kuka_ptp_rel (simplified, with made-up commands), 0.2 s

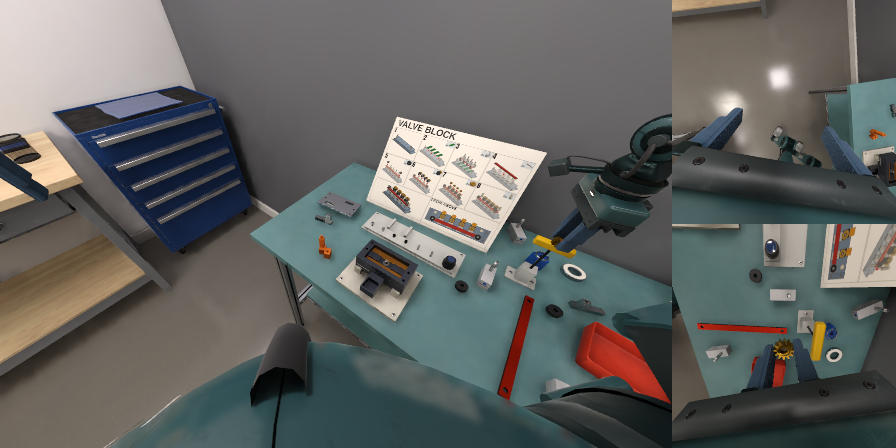R joints 76 100 -73 108 -87 92 134, 318 -511 1056, 0 0 -100, 82 -57 0, 26. L joints -2 119 17 110 -69 81 -134, 403 400 1209, 24 8 -97, 34 -94 0, 110. Torso joints 462. Base. Head -10 45. Camera 109 -14 1392, 70 -12 -71, -17 -98 0

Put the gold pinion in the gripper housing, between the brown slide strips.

R: GRIP(1.2)
SET_base({forward 17.4, left 32.8, turn_left -1.60})
